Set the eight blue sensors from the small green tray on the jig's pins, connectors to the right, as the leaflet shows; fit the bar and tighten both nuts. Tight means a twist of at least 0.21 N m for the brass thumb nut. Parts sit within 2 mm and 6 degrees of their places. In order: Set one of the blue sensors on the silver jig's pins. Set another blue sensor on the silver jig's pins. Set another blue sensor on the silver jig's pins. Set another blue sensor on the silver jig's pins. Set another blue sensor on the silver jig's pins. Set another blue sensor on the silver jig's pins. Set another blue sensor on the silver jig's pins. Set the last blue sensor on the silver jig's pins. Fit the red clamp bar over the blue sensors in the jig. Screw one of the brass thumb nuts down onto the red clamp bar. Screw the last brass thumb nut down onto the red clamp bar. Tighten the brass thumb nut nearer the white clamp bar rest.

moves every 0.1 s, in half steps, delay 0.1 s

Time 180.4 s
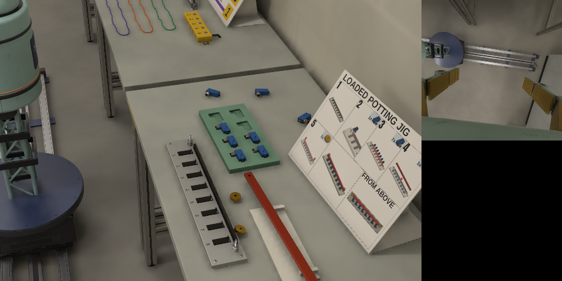C537 R361706566500600500528500404176e343535644

hold
B500496500
B500487500
B500473500
B500460500
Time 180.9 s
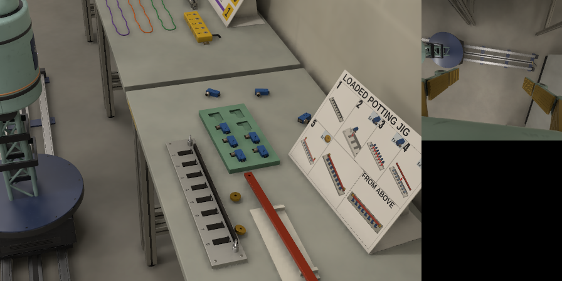C537 R363706561500600499528499404176e345535639

B500450500
B499444500
B499441500
B500442500
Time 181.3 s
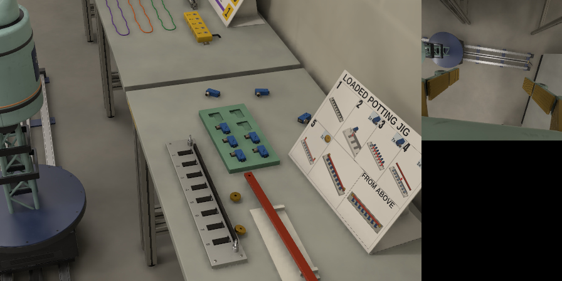C537 R368706542500600499528499404176e349535623

B500447500
B500454500
B500464500
B500476501
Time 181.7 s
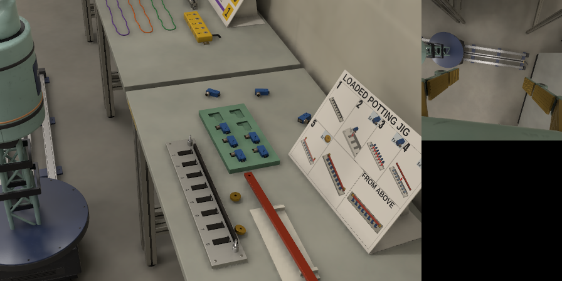C537 R374706521500600500528500404176e355535601

hold
hold
hold
hold
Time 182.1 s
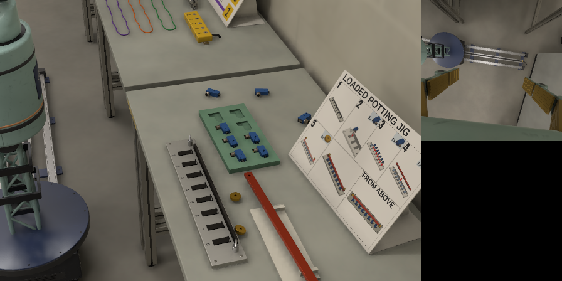C537 R375706517500600500528500404176e357535595

hold
hold
R503500501500500500460
R509502503500502500460
R524506510501508502460
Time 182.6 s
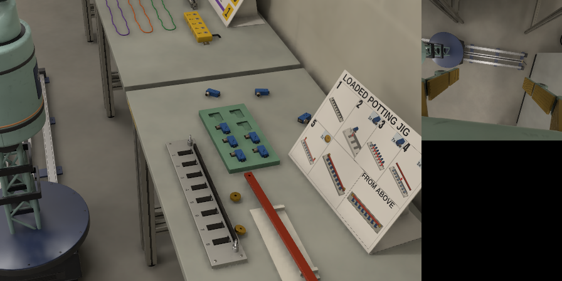C537 R376706517500600500528500404176e357535595

R542510520503512501500
R566514530503518501460
R583518538503524501460
R599520544504528502460
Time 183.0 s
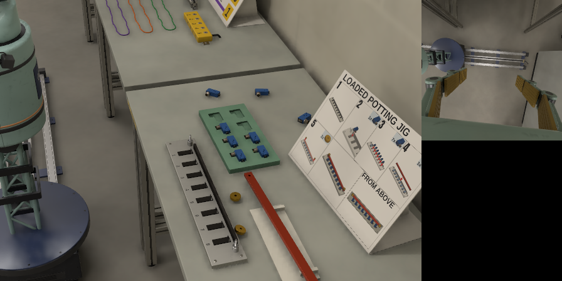C537 R384708521499600501519501402137e362536595

R605522545506528501460
R606524547506528501460
R607524548504530499460
R607522548504530499460
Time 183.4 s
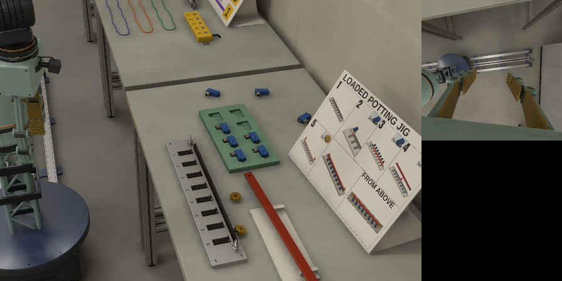C537 R406713531497600504497504400085e376538596

R606522549506530498467
R606524547506530498500
R609524547506530498500
R609524547506530501500
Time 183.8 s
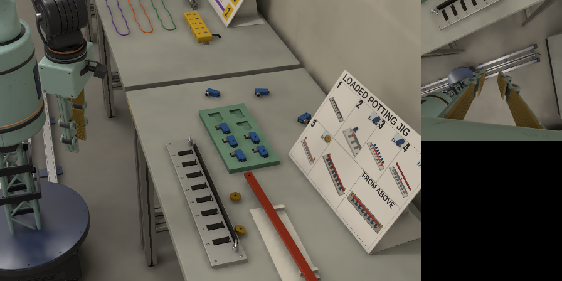C537 R432718542496600508472506404038e395544598

R607524548506530501500
R607524548504530499500
R606522547504530499500
R607522548506530501500
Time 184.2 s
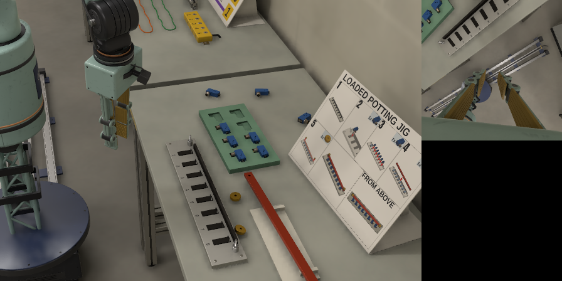C537 R452723551494599511453507412038e406549600

R609524547506530501500
R607524548504530499500
R606524547504530499500
R606524547506530501500
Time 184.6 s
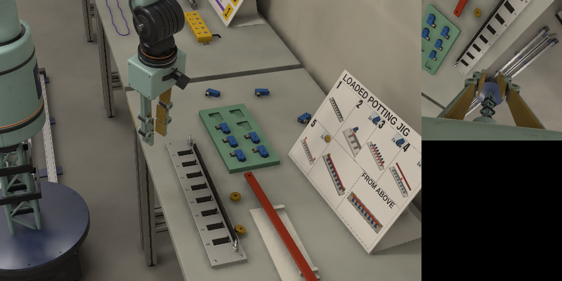C537 R475728562493599514435506425038e422556602

R609524547504530502500
R609524547504530502500
R607524548504530502500
R608524546504530502500
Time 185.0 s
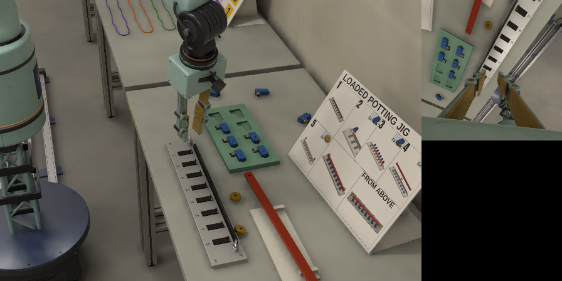C537 R497732572492598518419504441038e436566606

R608526546504530502500
R602538545504528502500
R593552541504526502500
R573570530503520501500
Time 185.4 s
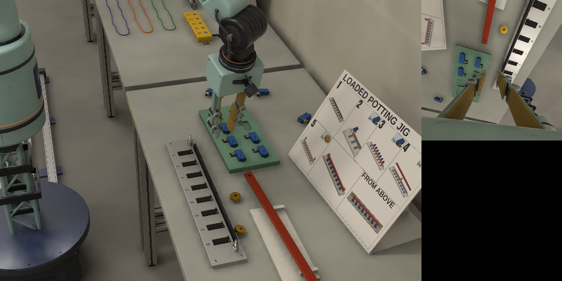C537 R520738582491597521408500460038e451579610

R549578520503514498500
R527572511501508494500
R512556504501504494500
R502532499
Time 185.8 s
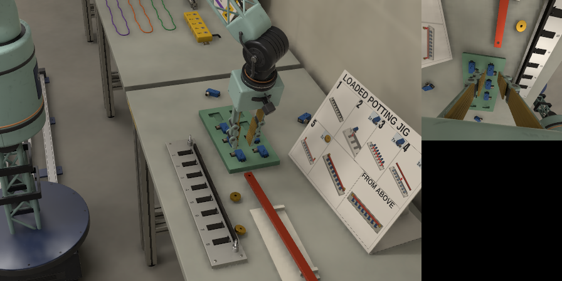C537 R531754588490597524405498470038e462593610

R499516496
R499504498
hold
hold
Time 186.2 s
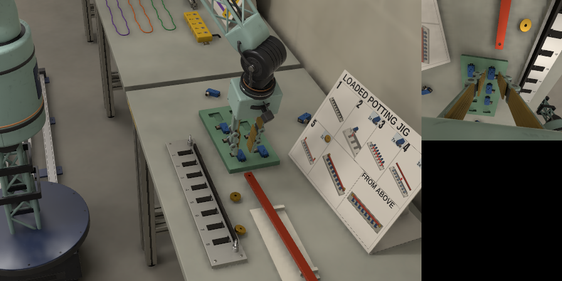C537 R532758587492597524404500471038e463595609

R500506500
R499512503
R499524503
R499530503
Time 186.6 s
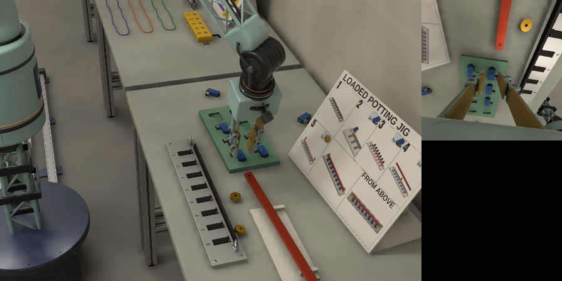C537 R532760588493597524404500471038e464597608

R499528503
R501516502
R500506500
hold
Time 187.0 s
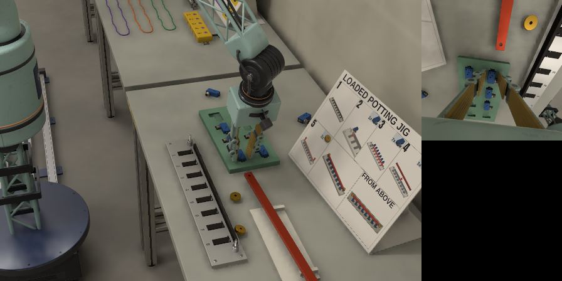C537 R532764588492597524404500471038e465599608

hold
R500500500499500498490
R500500500500500500471
R500500500500500500500
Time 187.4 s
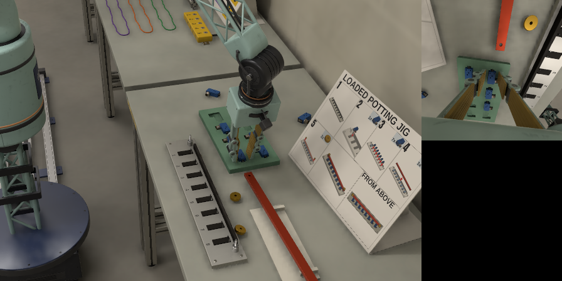C537 R532765588493597524404500471036e465599608

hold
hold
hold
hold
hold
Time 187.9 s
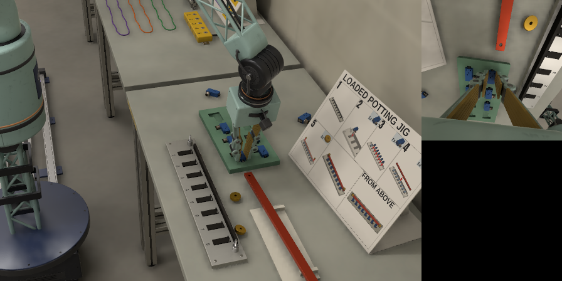C537 R532765588493597524404500471020e465599608

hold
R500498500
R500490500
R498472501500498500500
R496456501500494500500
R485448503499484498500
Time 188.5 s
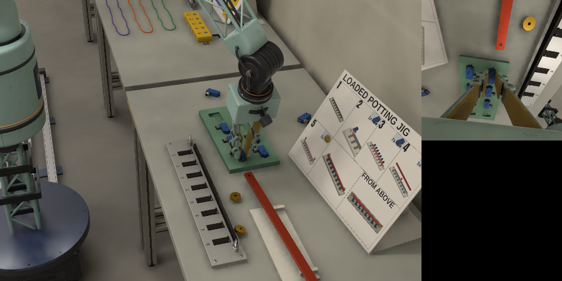C537 R531761588493597524405501470020e464597608

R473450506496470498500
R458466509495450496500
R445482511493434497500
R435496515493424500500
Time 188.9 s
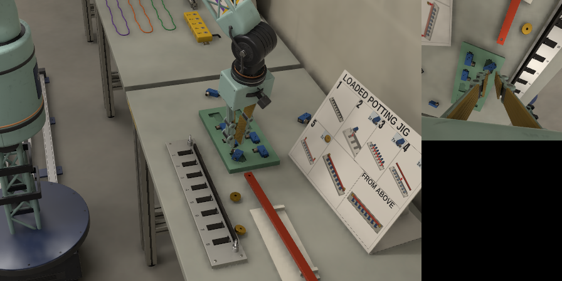C537 R525752590491598518417503444015e459587612

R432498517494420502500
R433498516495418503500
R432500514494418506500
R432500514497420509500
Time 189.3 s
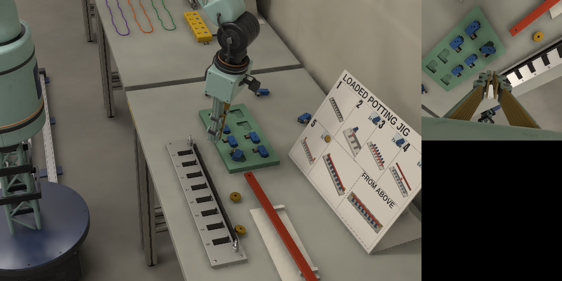C537 R508752593484599506469501405008e455576620

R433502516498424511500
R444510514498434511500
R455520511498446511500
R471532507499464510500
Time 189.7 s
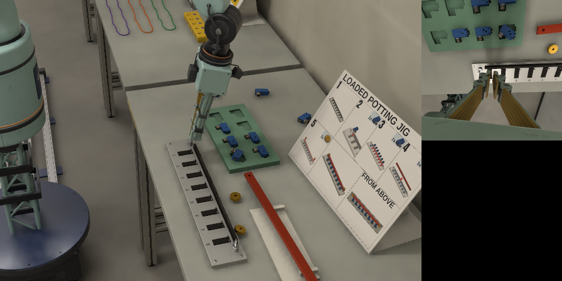C537 R497753596480598496514499401008e454573625

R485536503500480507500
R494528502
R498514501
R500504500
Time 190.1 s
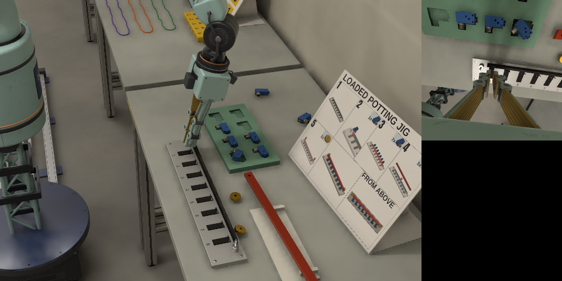C537 R494759596477597493527500404007e458576626

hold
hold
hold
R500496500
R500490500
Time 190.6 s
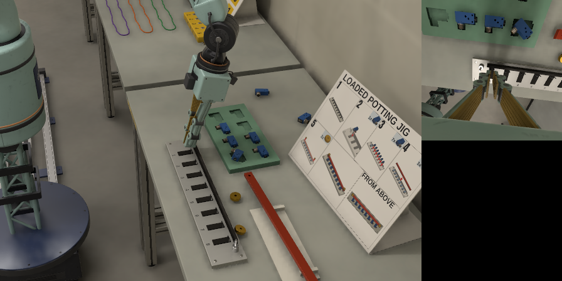C537 R494760596476597493527500404008e458577626

R503478501500504500500
R506470498499512498531
R517472496496530498500
R524480493493548497500
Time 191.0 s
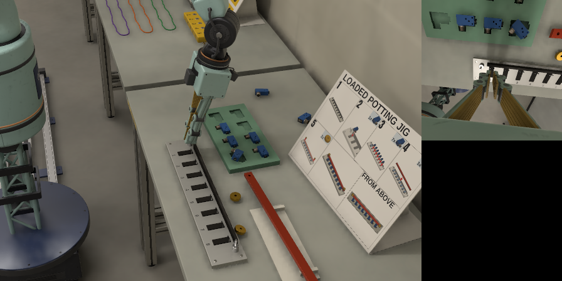C537 R495755596477597494523499403009e456574627

R538494492492568496500
R544498490491582494500
R549502486489588495500
R550500488489590495500
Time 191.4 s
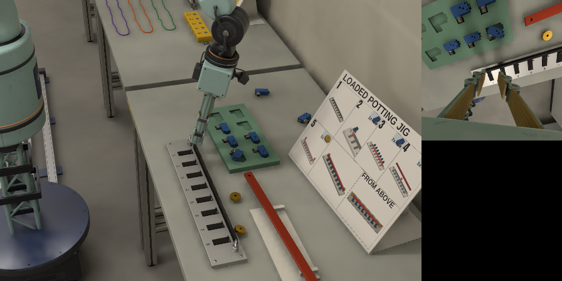C537 R502753594478598498476493403039e456576624

R550502488491590497500
R547502488492590498500
R549502486490592499500
R547500488491590501500
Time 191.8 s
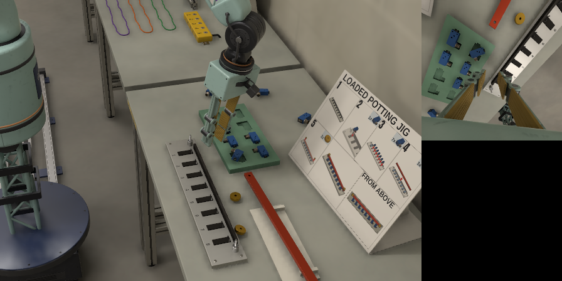C537 R513753592480598505421487440039e459581621

R548500489493590500500
R547502488494586502500
R541502489495578503500
R536506493495564503500
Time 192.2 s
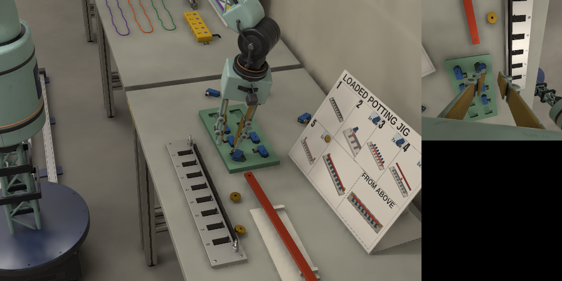C537 R523753589483598511402482504039e462587617

R523510494497544502500
R512516497500526500500
R506518498
R502510499499502498500
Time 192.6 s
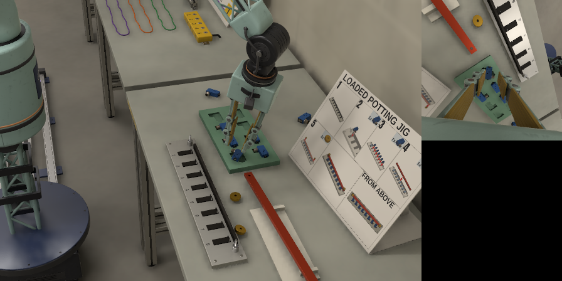C537 R529755588484598515410479539039e464593614

R500504500499500498500
hold
hold
hold
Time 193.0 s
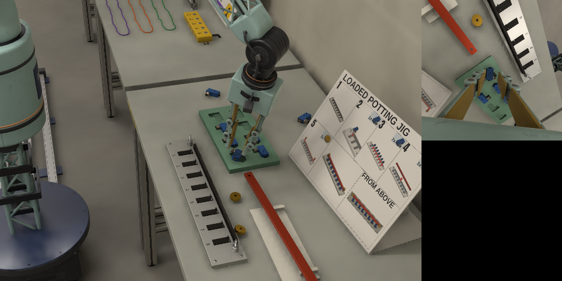C537 R529756588485598515410480540039e464593614

hold
hold
R500504500
R500510500
R502524499499500498500
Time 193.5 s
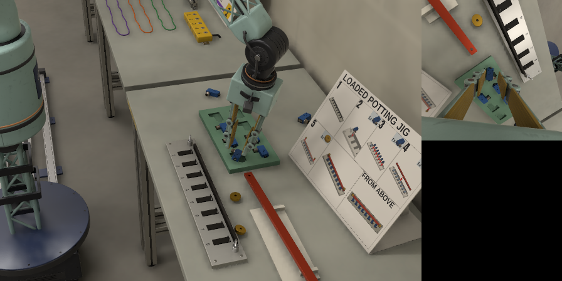C537 R529757588485598515410480539039e464593614

R502532499
R500528500
R500516500
R500504500497500499500
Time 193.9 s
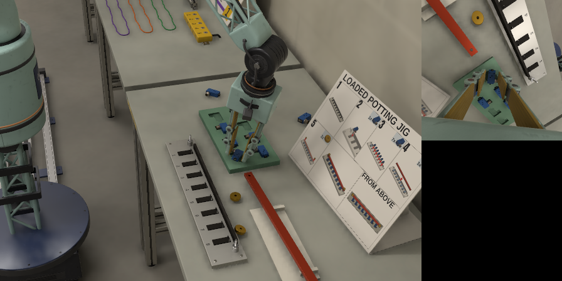C537 R529763588486598515410481540039e466597613

hold
hold
R500500500500500500471
hold
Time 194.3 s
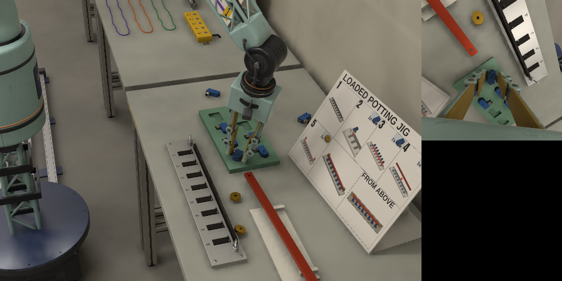C537 R529763588486598514410481540039e466597613

hold
hold
hold
hold
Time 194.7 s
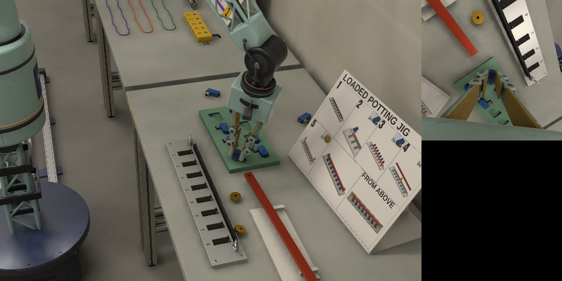C537 R529763588486598514410481540020e466597613

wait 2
R500496500
R500490500
R497472499500498500500
R496456501502492499500
R485452503502476499500
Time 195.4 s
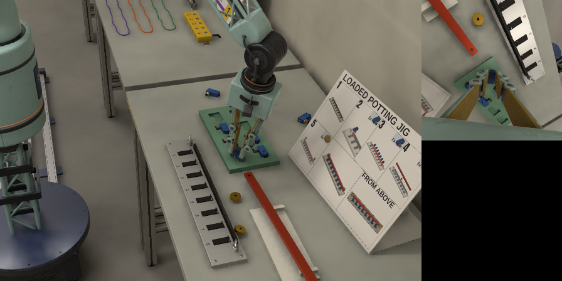C537 R529759588486598514410482539020e465595614

R477460506503456498500
R465476509505434497500
R456490510505420497500
R453500512506414498500
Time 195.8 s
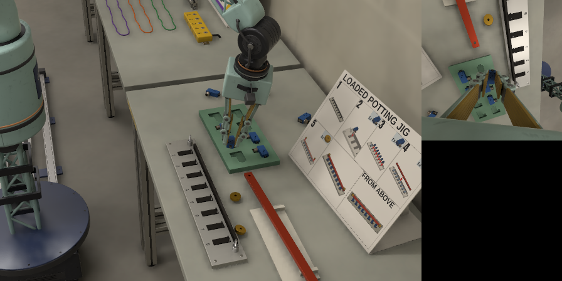C537 R521752589485598510401485493020e460584617

R451500514506412498500
R451498514507408500500
R451498514508406502500
R451500514509406503500
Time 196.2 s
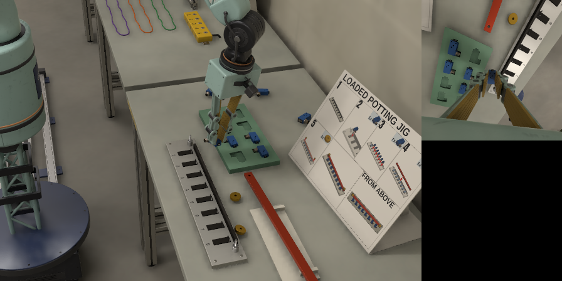C537 R512752592483598504422489438020e458580620

R448500513509408506500
R450500512510408508500
R452500511510410508500
R456506510510418508500
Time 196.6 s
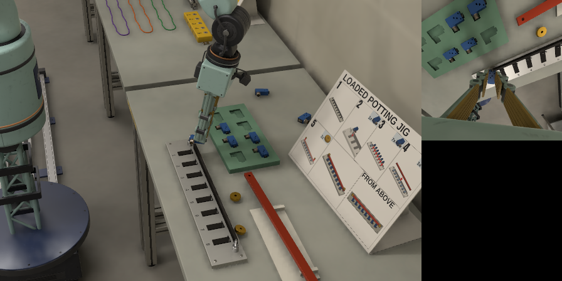C537 R502752594479598498480494402020e455575624

R462514511508432509500
R476528507506454508500
R486536504503474505500
R494532502
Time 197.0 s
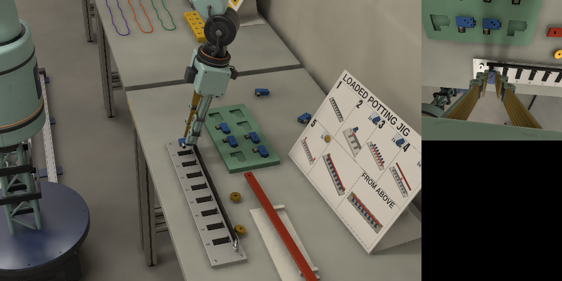C537 R494757596476597493526500403020e457575626

R498516501500498500500
R502504499
hold
hold
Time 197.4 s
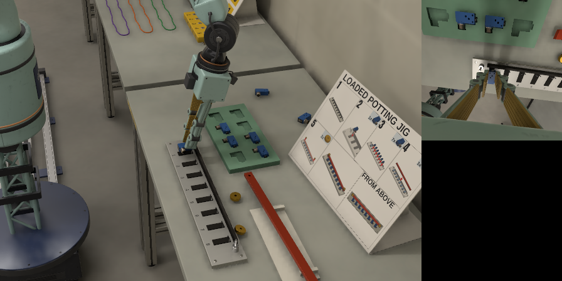C537 R494760596476597493527500404020e458577626

hold
R498504501500502500500
R497508499500504500500
R497514499
R500516500
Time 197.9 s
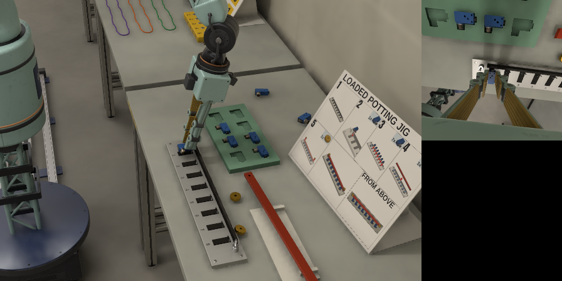C537 R494760596476597493526500403020e458577626

R500514500
R500510500500500500515
R500504500500500500506
hold
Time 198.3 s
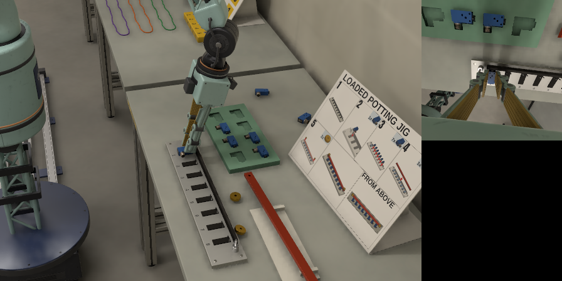C537 R494763596476597494525500403020e459579625

hold
hold
hold
hold
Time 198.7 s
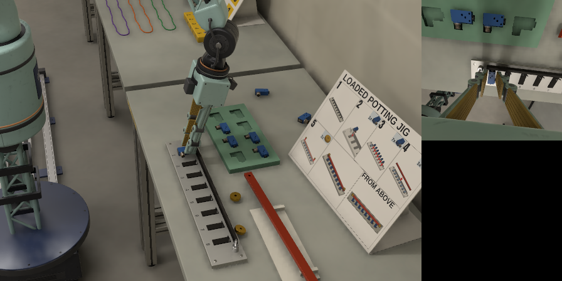C537 R494763596476597494525500403027e459580625

hold
R500496500
R501490502
R502474506500502500500
R503462515500504500500
R507462536500510500500
